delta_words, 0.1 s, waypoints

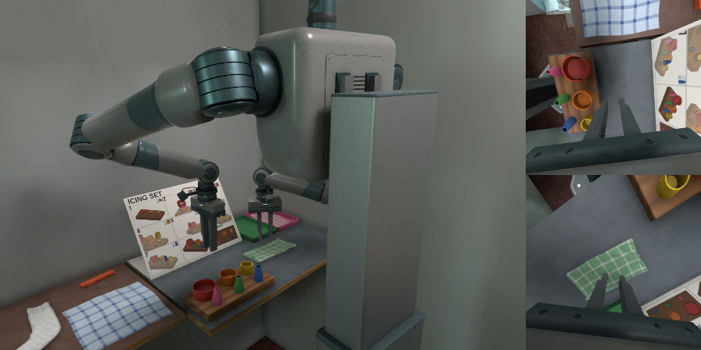R -2 601 1264, 0 100 1, -100 0 -7, 26. L -188 530 1062, 0 100 0, -71 0 71, 26. Base. Camera 658, 0 26 97, 100 2 0

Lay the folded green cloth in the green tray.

R left 15 near 20 ccw 12 L left 1 up 1 near 1 tipaway 0 B501500500
